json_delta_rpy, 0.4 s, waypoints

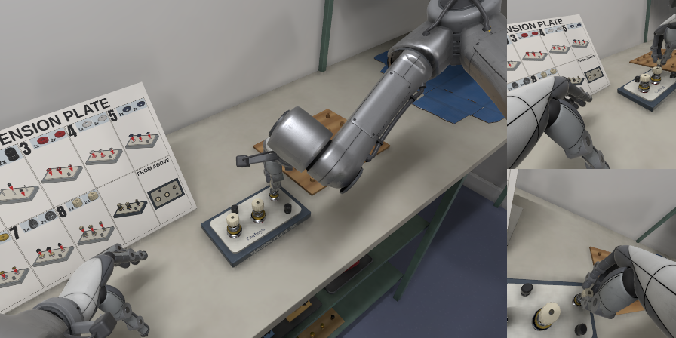R 557 -207 82, 3 0 -100, 80 -60 2, 10, tips 16 37 134, 27 64 135, 7 63 135, -11 45 64. L 532 128 78, -6 -46 -89, -91 40 -15, 104, tips 9 10 133, 25 -112 135, 6 -113 135, -11 -113 131. Base. Camera 189 160 601, 56 -47 -68, -67 -74 -4

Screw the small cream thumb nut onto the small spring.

{"right": {"position": {"x": -0.4, "y": -1.2, "z": -0.7}, "rotation": {"roll": 0.1, "pitch": -0.1, "yaw": -0.3}, "grip": 0.11, "thumb": {"thumb_x": 0.0, "thumb_y": -0.3, "thumb_z": -0.1}, "index": {"index_x": 0.1, "index_y": 1.0, "index_z": 0.2}, "middle": {"middle_x": 0.0, "middle_y": 1.0, "middle_z": 0.0}, "ring": {"ring_x": 0.0, "ring_y": 0.0, "ring_z": 0.6}}, "left": {"position": {"x": -0.1, "y": -0.2, "z": 0.0}}}
